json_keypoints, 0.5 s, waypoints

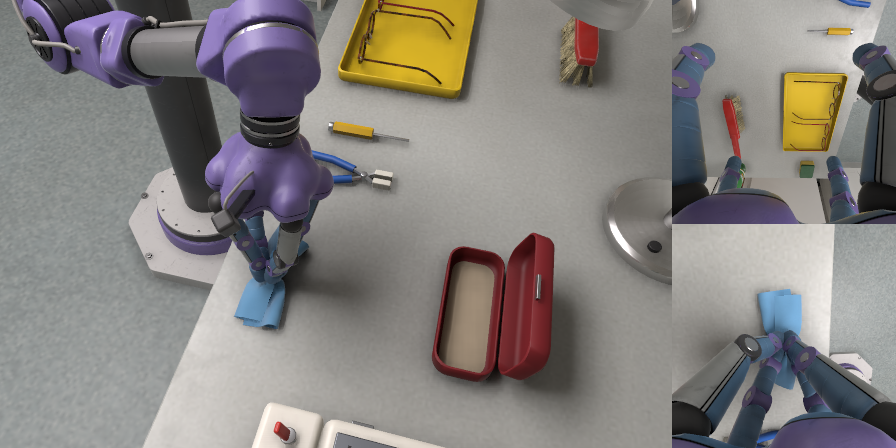R 680 -454 31, 8 -27 -96, -87 45 -20, 3, tips 0 -10 181, 10 0 183, 3 12 182, -11 -1 184. L 736 -40 297, 0 0 -100, -42 -91 0, 195, tips 0 110 179, 110 0 179, 0 -110 179, -110 0 179. Camera 952 -718 622, -33 49 -81, 84 55 0
{"right": {"points": [670.1, -422.0, 146.3, 689.3, -459.0, 33.2, 669.7, -448.8, 28.8], "thumb": [0.0, -9.7, 181.0], "index": [9.5, -0.1, 183.4], "middle": [3.3, 12.4, 181.7], "ring": [-10.8, -1.1, 184.0]}, "left": {"points": [736.3, -39.7, 417.5, 691.2, -137.5, 297.5, 781.5, 58.0, 297.4], "thumb": [0.0, 109.8, 178.8], "index": [109.9, 0.0, 178.8], "middle": [0.0, -109.9, 178.8], "ring": [-109.9, 0.0, 178.8]}}

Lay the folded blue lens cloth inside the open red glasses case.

{"right": {"points": [693.4, -414.3, 197.5, 723.7, -446.2, 85.4, 706.8, -437.0, 80.0], "thumb": [0.0, 1.0, 175.1], "index": [-6.6, -0.1, 175.3], "middle": [0.2, -2.5, 173.7], "ring": [6.1, -0.1, 175.1]}, "left": {"points": [736.1, -39.9, 417.6, 691.0, -137.7, 297.6, 781.3, 57.8, 297.5]}}
